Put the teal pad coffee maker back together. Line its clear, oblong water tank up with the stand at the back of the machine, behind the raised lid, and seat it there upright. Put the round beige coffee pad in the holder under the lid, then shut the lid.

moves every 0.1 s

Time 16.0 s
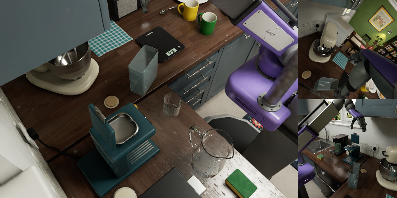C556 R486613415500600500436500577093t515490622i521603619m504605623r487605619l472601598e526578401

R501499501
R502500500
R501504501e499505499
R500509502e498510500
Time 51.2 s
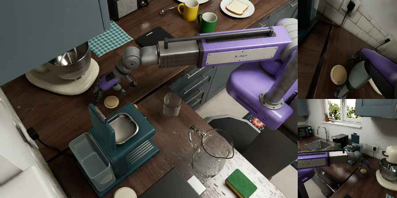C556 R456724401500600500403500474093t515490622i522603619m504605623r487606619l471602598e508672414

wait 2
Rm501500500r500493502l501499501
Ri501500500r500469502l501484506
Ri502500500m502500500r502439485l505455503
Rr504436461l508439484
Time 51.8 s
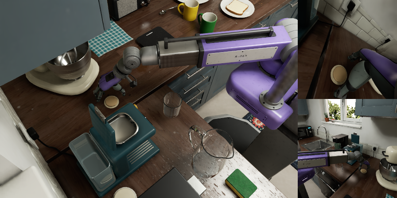C556 R456724401500600500403500474093t515490622i523603619m505605623r489560616l474572605e508672414

Rr503457457l509449470
Rr501486476l506473470
Rr501497493l503493486
Rr501499497l502499496
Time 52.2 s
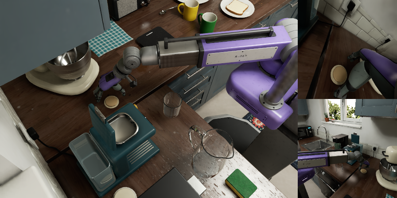C556 R456724401500600500403500474093t515490622i523603619m506605623r491532583l481533575e508672414

Rt500503500i500497501m500497500r501499495l502499496
R501501500501500501500t500505500i500496502m500495500l501499496
R501504500502500501500
R501506500t500504500m501496500
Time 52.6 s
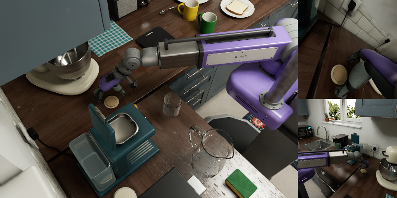C556 R456725401499600502403500474090t515495622i523600620m506601623r492532578l481532571e508672413

R501507500503500500500t500504500i500497501m501496500
R501509500504500501500t500510501i500495501m500495500r500499498l501500499
R501509499504500501500t500500499i500499501m500500499r500499500l501500500
R501509500503500501500t500503500i500499500m500498500
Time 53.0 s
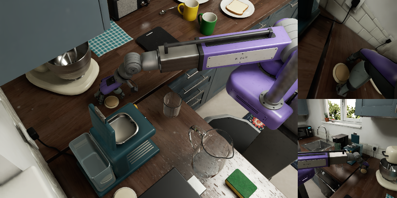C556 R456729400498600507403500474082t515500622i523596621m506597623r492531578l482532570e508675411

R501507500502500501500t500498499m500500499
R501506500502500501500t500499500m500500501
R501503500m500501500
hold
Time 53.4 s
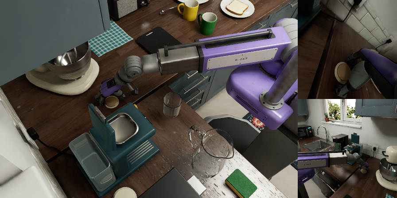C556 R456731400497600509403500474083t515498622i523596621m506597623r492531578l482532571e509678410

Rt500499500r500500499
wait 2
Rt500503500i500487502m500496500
Rt500504500i500485502m500495500
Rt500504500m500495500
Rt500504500i500494500m500495500
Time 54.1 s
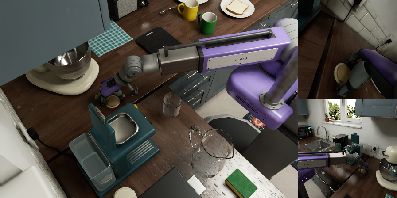C556 R456731400497600509403500474070t515502622i523582623m506592623r492531578l482532571e509678410

Rt500504500i500496500m500495500
Rt500504500i500496500m500495500
Rt500504500i500495500m500495500
Rt500499500i500501500m500495500
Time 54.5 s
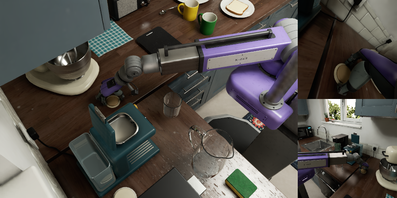C556 R456731400498600509403500474063t515505622i524580623m506586623r492531578l482532571e509678410

Ri500501500m500495500
Rm500495500
Rm500495500
Ri500501500m500495500
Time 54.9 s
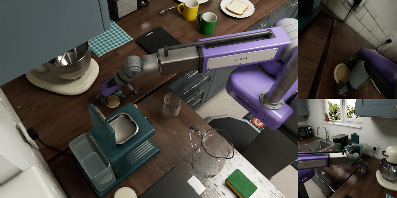C556 R456731400498600509403500474062t515503622i524581623m506580623r492531578l482532571e509678410

Rm500495500
Rm500495500
Rt500506500i500498500m500499500
Rt500511500i500496500m500498499r500499497l501500497
Rt500515500i500494500m500495499r500499496l502499496
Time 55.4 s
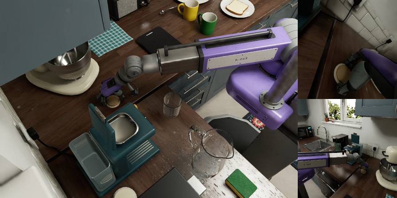C556 R456731400497600509403500474059t516506623i524580623m506580623r492531578l482532570e509678410

Rt500511499m500492498r500499496
Rt500513499i499491500m500488498r500499496l502499496
Rr500499496l501499496
Ri499491499r500499496l501499496
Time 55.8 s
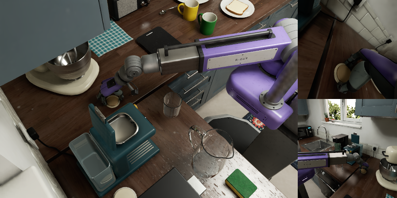C556 R456731400498600509403500474057t516507623i524580623m506579623r492530573l483531564e509678410

Rt500513498i499492499r500499496l501499496
Rm500490498r500499496l501500497
Rt500510498i499494499m500491498r500499496
R501499501t499507499i499495500m500492499l500501499
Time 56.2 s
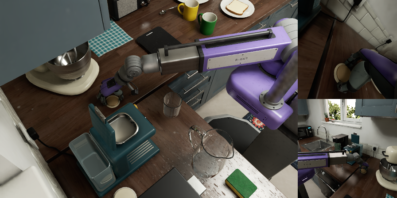C556 R456731400498600509403500474057t516508623i524579623m506579623r492528569l484530560e509678410

R500498501
R500496501r499501499l500501502
R501495501t500509499i500493500m500494499
R501494500t501509499
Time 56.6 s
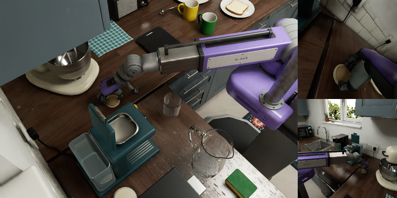C556 R456729400498600509403500474046t515512622i523573623m506574623r492529569l483531560e509676410

R501493500t501510499i500495500m500494499r500501498l501500500
R501494500t501510498r500500497l501500499
R501495501t501510498i500498499m499492498r500500496l501500498
Rr500500496
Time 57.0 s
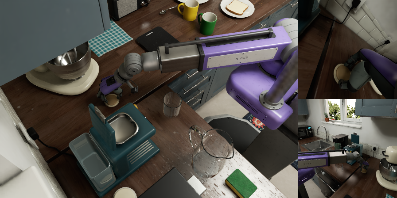C556 R456727400497600509403500474043t515515622i523569622m506576624r492529567l483531559e509675410

Rr500500496l500500499
hold
hold
R501501500
R501504501
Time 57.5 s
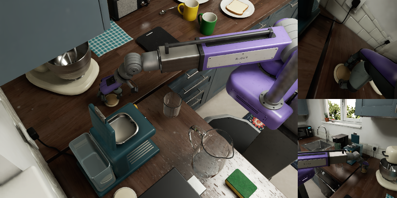C556 R456727400497600509403500474043t516515622i523569622m506576624r492529565l483531557e509675410

R501505501
R501504501
R501502500
hold
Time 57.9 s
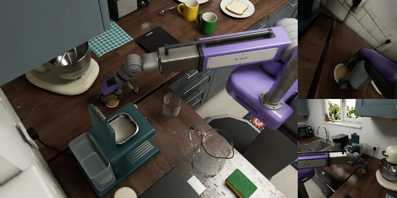C556 R456729401498600509403500474043t516515622i523569622m506576624r492529565l483531557e509676410

hold
hold
Rt500507499i500501501m500492498r500500499
Rt500503500i500506501m501497499r500500503l500500502
Rt499499500i500511501m501504499r499501506l500501507
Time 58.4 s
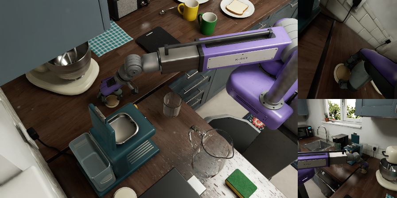C556 R456729400497600509403500474044t516515622i523571623m506577624r492529566l483531558e509676410

Rt499497500i500513500m501506499r499502512l500500508
Ri500510500m500507499
Ri500504500m500504500l500500504
Rt500499500m500501500l500501506
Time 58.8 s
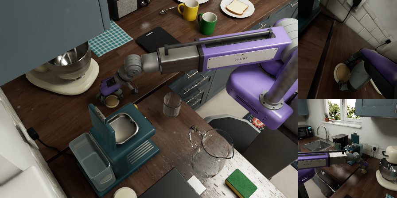C556 R456729400498600509403500474055t515513622i523583623m507583623r491531577l482531566e509676410

Rr500501501
hold
Rl500501502
R501500501
R502501501
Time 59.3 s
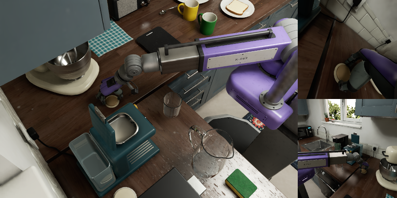C556 R456730401498600509403500474055t515512622i523583623m507583623r491532579l482532570e509677410

R503501502
R503501502
R502501502
R501501501
Ri501499500
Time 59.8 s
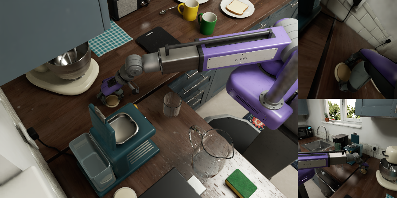C556 R457730401497600509403500474056t515512622i524583623m507583623r491532579l482532570e509677411

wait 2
Rt501496500i500503500m499504500
Rt501491500i500507500m499509500
Rt501487500i499511499m499512500
Rt500492500i499508499m500507500
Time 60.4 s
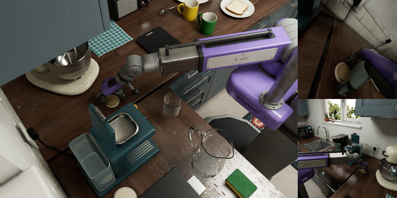C556 R457731401498600509403500474075t515502622i524592622m506593623r491532579l482532570e509677411

Rt500497500i500503499
Rt500501500
Ri500499500
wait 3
R501500501
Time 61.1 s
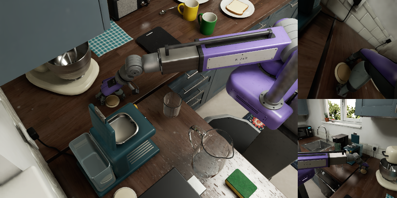C556 R457731401497600509403500474077t515501622i524593622m506594623r491532579l482532570e509677411

R501501501
R501502501
R500502502
hold
